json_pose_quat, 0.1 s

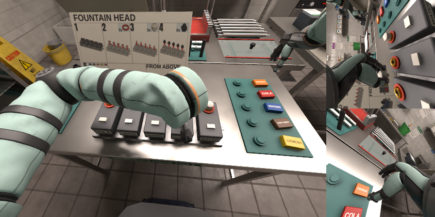R 678 -372 116, 0 0 -100, 96 -27 0, 59, tips 13 3 105, 18 75 105, 4 75 105. L 483 1 111, 39 41 -82, -74 68 0, 18, tips 12 -23 105, 18 -54 105, 3 -55 105. Base. Head 5 37. Camera 226 6 405, 59 7 -81, 9 -100 -3
{"right": {"position": [0.678, -0.372, 0.116], "rotation": [0.001, 0.795, 0.606, 0.000], "gripper": 0.059, "thumb": [0.013, 0.003, 0.105], "index": [0.018, 0.075, 0.105], "middle": [0.004, 0.075, 0.105]}, "left": {"position": [0.483, 0.001, 0.111], "rotation": [0.272, -0.384, 0.875, 0.117], "gripper": 0.018, "thumb": [0.012, -0.023, 0.105], "index": [0.018, -0.054, 0.105], "middle": [0.003, -0.055, 0.105]}, "base": [0.000, 0.000, 0.000], "head": [0.090, 0.648]}

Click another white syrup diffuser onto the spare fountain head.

{"right": {"position": [0.678, -0.371, 0.115], "rotation": [0.001, 0.795, 0.606, -0.001]}, "left": {"position": [0.483, -0.027, 0.107], "rotation": [0.292, -0.378, 0.870, 0.123], "gripper": 0.004, "thumb": [0.014, -0.034, 0.102], "index": [0.018, -0.047, 0.103], "middle": [0.004, -0.050, 0.103]}}
